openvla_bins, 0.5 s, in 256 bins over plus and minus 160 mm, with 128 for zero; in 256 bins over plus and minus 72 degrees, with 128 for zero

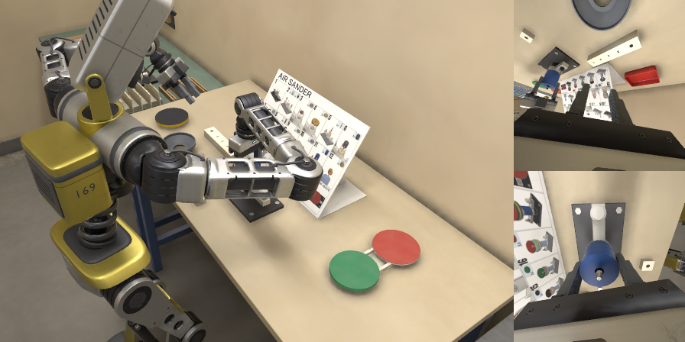R -23 -8 1349, 0 79 61, -71 43 -56, 59. L -205 -240 1492, 62 71 34, 27 -59 76, 36. Base. Camera 934, 0 -79 -62

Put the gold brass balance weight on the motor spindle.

128 125 126 128 129 128 164 126 129 129 128 128 129 83 128 128 128
